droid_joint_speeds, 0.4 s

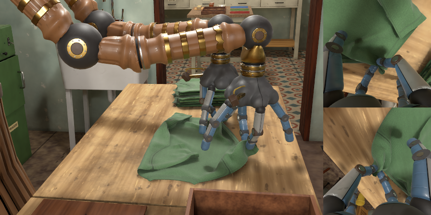R joints 4 35 -9 63 5 -99 -99, 785 -228 52, -2 0 -100, -23 97 0, 0, tips 0 -11 179, 116 0 177, 0 9 179, -116 0 177. L joints -17 32 -4 65 2 -97 -10, 733 15 26, 0 0 -100, -86 51 0, 0, tips 0 11 175, 116 0 177, 0 -9 174, -116 0 177. Torso joints 485. Camera 610 -1205 500, -5 94 -34, 100 4 -3

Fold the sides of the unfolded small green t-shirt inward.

[-0.01, -0.18, 0.06, 0.42, -0.04, -0.21, 0.30, 1.00, 0.000, 0.000, 0.000, 0.000, 0.000, 0.000, 0.000, 0.000, 0.000, 0.000, 0.000, 0.000, 0.02, -0.17, 0.01, 0.33, 0.02, 0.02, -0.01, 1.00, 0.000, 0.000, 0.000, 0.000, 0.000, 0.000, 0.000, 0.000, 0.000, 0.000, 0.000, 0.000, 0.000]
